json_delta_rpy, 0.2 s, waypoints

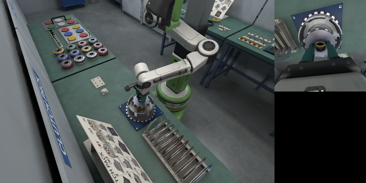R 586 219 999, 0 1 -100, -1 -100 -1, 42. Base. Camera 942 669 1721, -39 -53 -75, -81 58 1

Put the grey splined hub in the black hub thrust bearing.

{"arm": {"position": {"x": 0.1, "y": 0.1, "z": -7.7}, "rotation": {"roll": -0.4, "pitch": -0.3, "yaw": 0.6}, "grip": 0.34}, "base": {"forward": 0.2, "left": -0.4, "turn_left": 0.0}}
